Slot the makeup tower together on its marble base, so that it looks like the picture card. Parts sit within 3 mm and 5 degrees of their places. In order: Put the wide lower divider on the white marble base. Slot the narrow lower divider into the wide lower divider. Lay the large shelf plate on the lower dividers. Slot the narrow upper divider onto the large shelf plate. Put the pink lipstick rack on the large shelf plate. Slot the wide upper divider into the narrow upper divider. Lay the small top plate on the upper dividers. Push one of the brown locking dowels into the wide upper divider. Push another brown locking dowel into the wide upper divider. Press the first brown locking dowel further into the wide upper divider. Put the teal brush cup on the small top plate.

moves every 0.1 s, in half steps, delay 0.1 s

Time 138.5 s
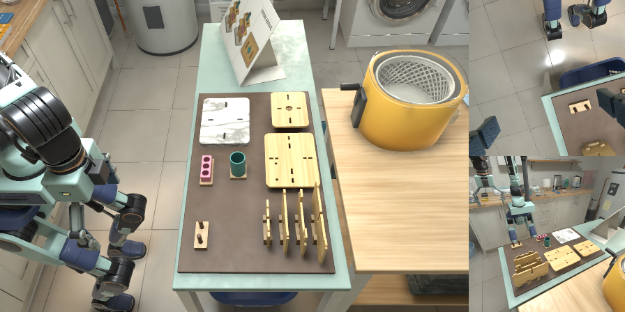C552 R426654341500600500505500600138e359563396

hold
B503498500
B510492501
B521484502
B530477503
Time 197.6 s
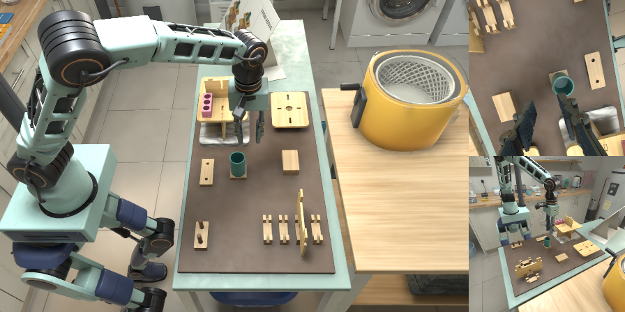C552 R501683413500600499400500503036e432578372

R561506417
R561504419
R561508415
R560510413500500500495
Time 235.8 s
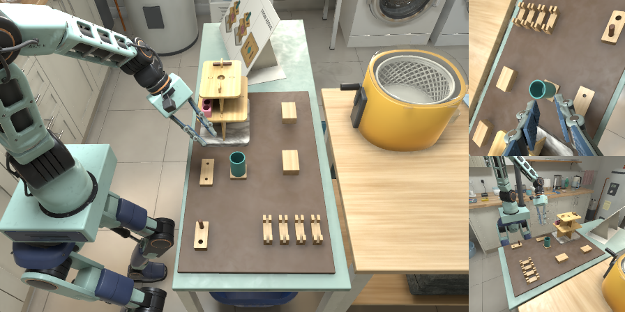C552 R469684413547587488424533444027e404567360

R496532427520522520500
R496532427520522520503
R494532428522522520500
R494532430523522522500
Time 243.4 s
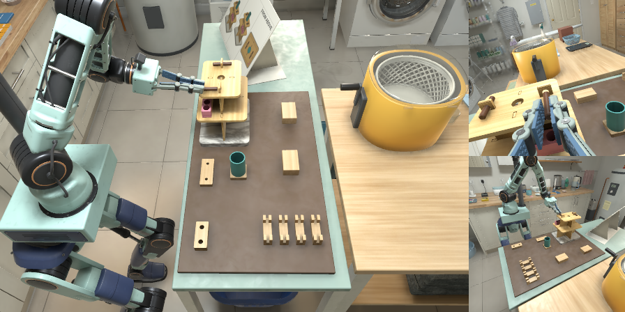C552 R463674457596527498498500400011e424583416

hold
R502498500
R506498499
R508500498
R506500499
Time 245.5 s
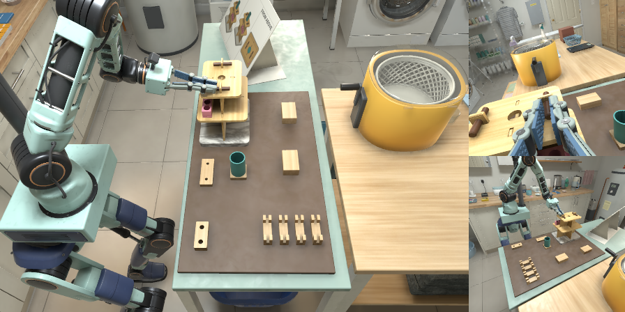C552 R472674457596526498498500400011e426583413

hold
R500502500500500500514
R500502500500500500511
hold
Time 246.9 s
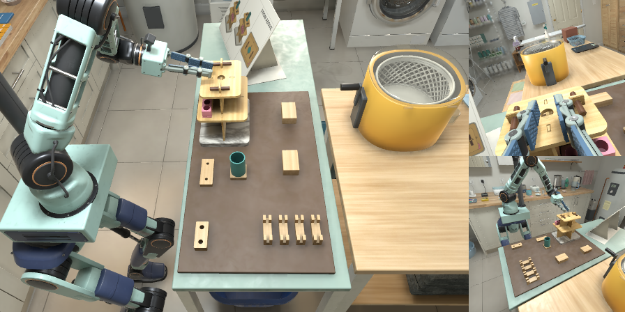C552 R470667475596527497497500400026e425587421

R512502563e506526529
R507500535502498500503
hold
R500500500500498500496
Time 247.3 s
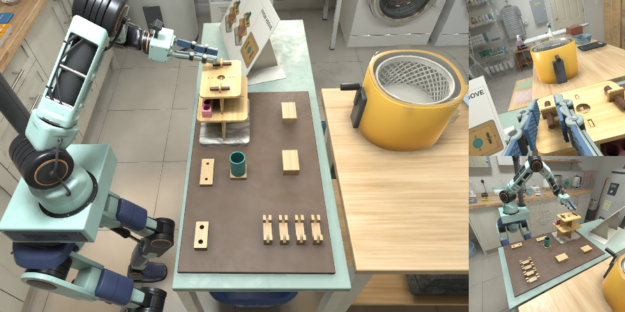C552 R472668486596527497497500400029e426591425

hold
hold
hold
hold
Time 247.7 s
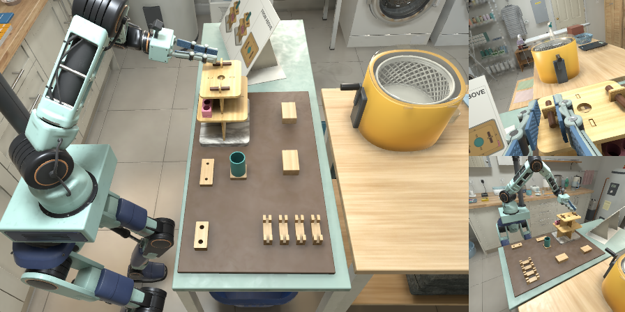C552 R472668486596527498498500400024e426591425

R502510500
R504522499
R504528499500500500503
R504526501
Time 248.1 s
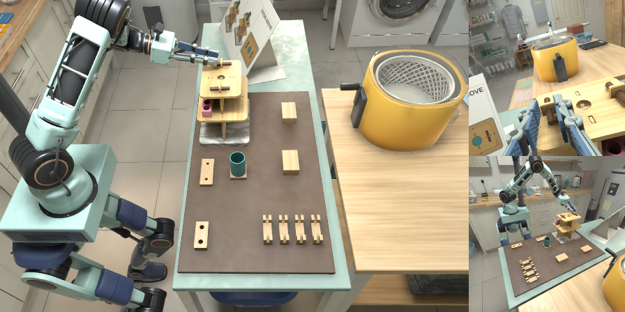C552 R472671486596527498498500400025e427593427

R504516501502500500497
hold
R500500498500498500500
R498500498500498500478
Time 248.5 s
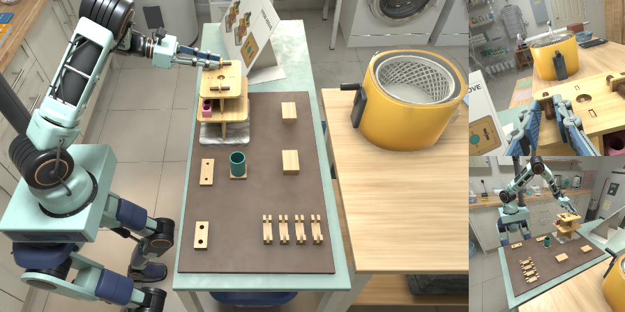C552 R473674486596527498498501400022e428594428

R500500500500500500500
hold
R500500500
hold
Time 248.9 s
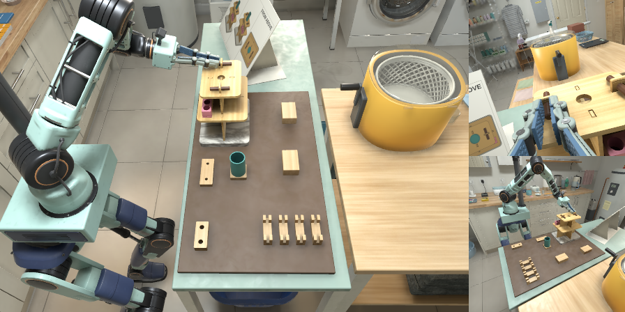C552 R473673486596527498498501400011e428594428

hold
hold
R498500500
hold
R498500500
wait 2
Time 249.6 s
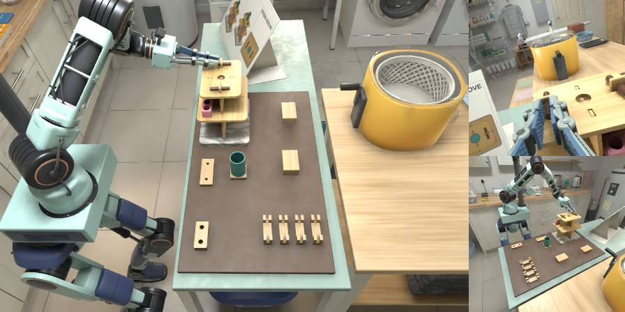C552 R472673486596527498498501400011e427594428

R500500500500500500514
R500500500500500500511
hold
hold
hold
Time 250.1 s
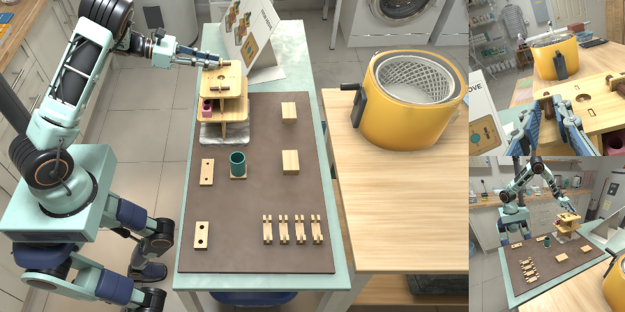C552 R472673486596527498498501400022e427594428

hold
R484468499
R469436498e477462474
R461416487501504506505e471448457
R469416476505508513507e468440443
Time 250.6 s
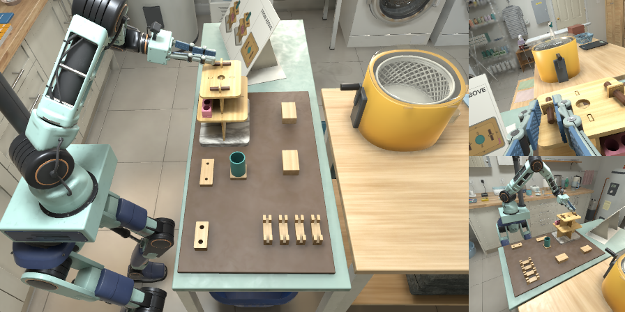C552 R468665486596528498498501400022e423587422

R488444460508512521500e477446433
R508478446511516526504e488456429
R523504438514518530500e494466430
R525514438514518532505e497470431
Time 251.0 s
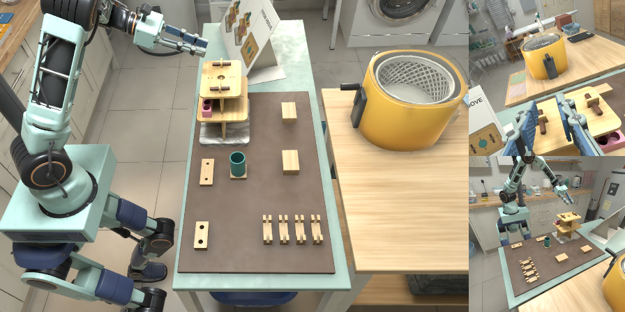C552 R466655476590544492488507401033e419577407

R526518436512518532500
R526516436512518532505
R526514438514518532500
R529512439514518532505
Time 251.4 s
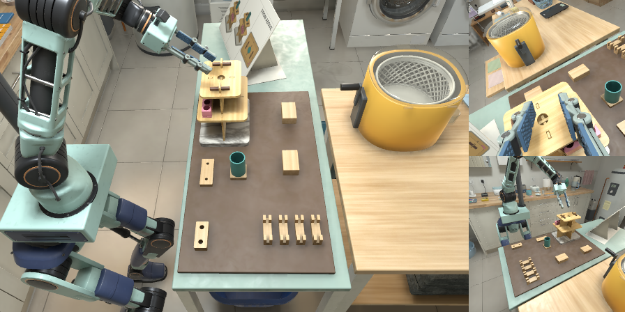C552 R472658462575565487473512405043e416571392

R529514439512518532500
R526516438512518532505
R525516438514518530500e498496449
R525514438514518530505
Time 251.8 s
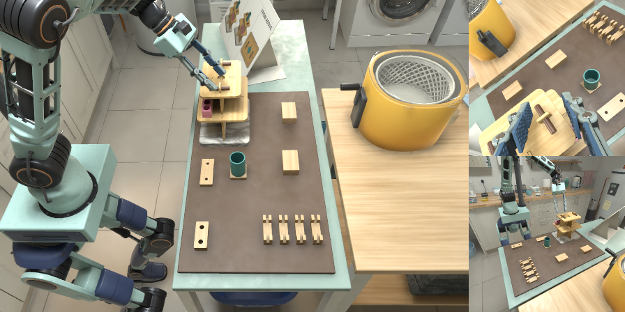C552 R478662449555582486457514411052e414568381

R526516438512518532500
R527516440512516532505
R526518438512516532500
R524518436512518530505
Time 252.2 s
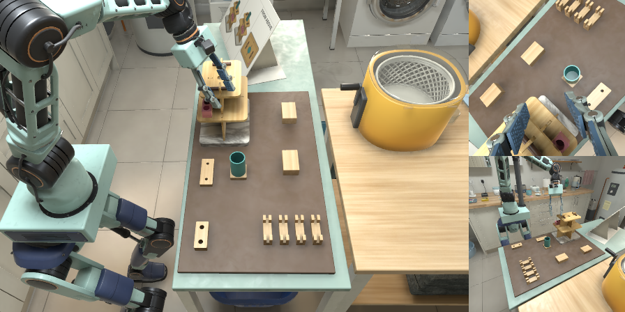C552 R482665437535593489444511418062e417570373

R525520438512518530500
R525530438512516530503
R524558444511514526500
R520584455508512521500e561548457
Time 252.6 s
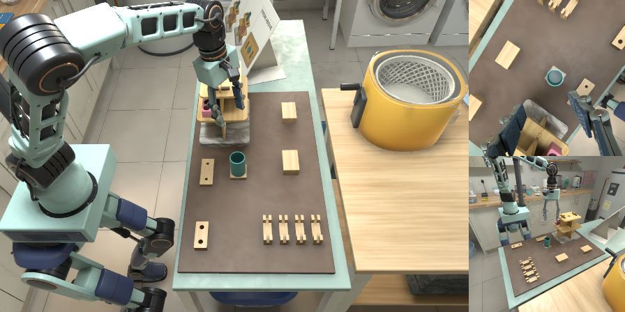C552 R489671421509600497431504427070e429577360

R511598475505508513500
R506600491503504506500
R500588500
R498570500
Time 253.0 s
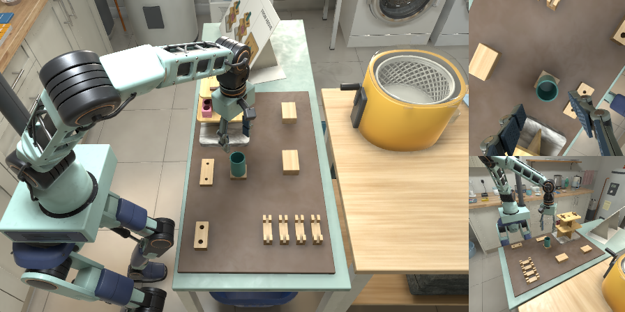C552 R491689417500600500428500431070e438585356

R500538500
hold
hold
hold
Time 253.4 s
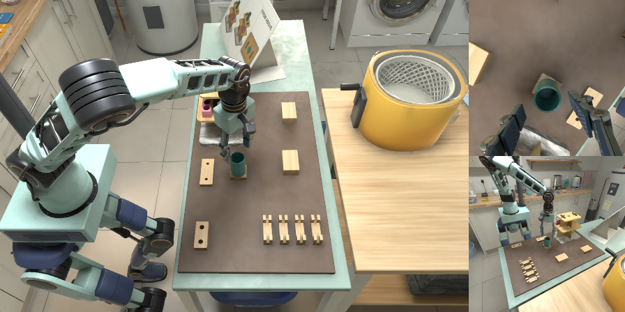C552 R491699417500600500428500431070e442588357

R500524500500500500495
R500548500500500500490
R500556500
R498548498
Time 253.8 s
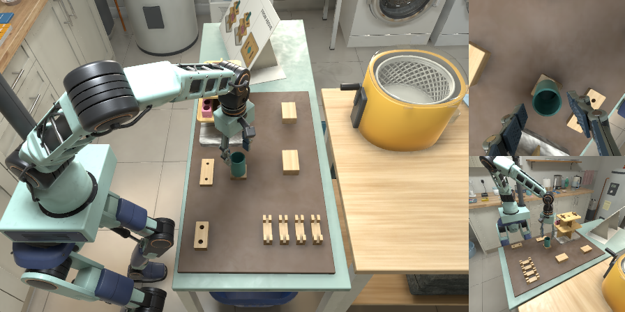C552 R491704417500600500428500431061e444590357

R498530498
hold
hold
R500498502500500500460
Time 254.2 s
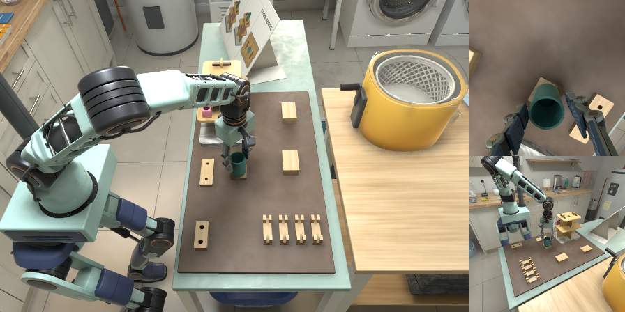C552 R490711416500600500428500431060e446593358

R500500500500500500460
R500500500500500500460
R500500500500500500460
R500500500498500500490
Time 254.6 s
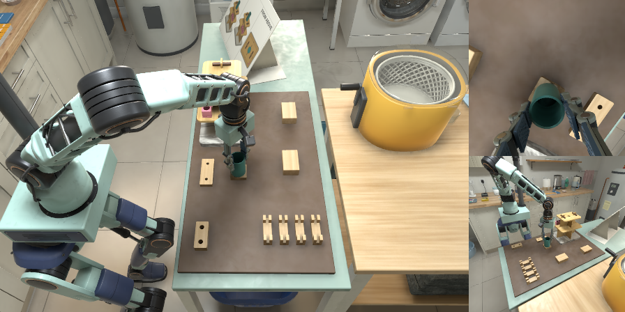C552 R490711417500600500428500431046e447593358

R500500500500500500490
R500500500500500500490
hold
hold
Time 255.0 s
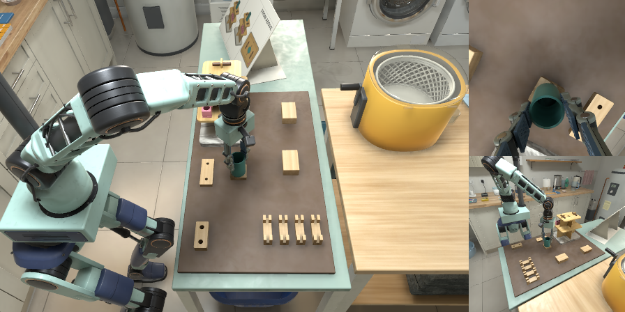C552 R490711417500600500428500431046e447593358

hold
hold
R500466500e488490490
R500432500
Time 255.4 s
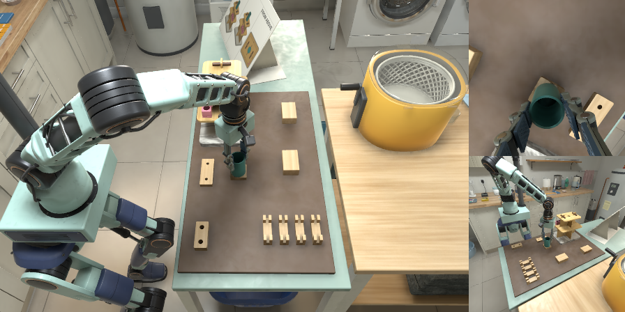C552 R491708417500600500428500431046e446592357

R497406496
R497394496
R498392498
R500394502
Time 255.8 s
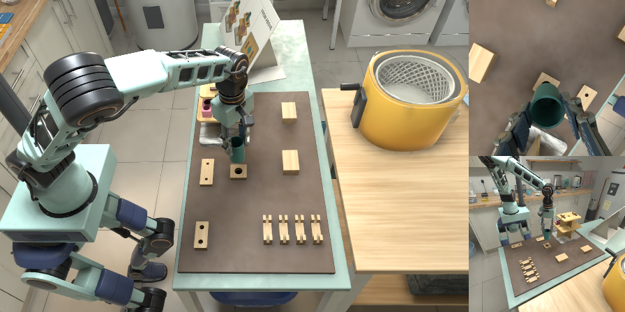C552 R490689416501600500428501431046e438585356

R503392504e465476501
R503394504e472480503
R499396515e478482512
R494404534
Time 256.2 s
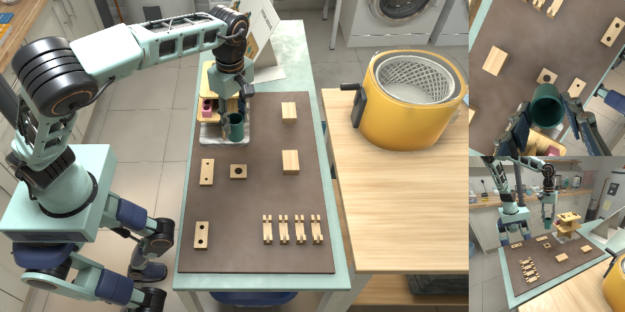C552 R490663418501600500428501431046e429578357

R488422562
R482444583
R479468598
R475486603
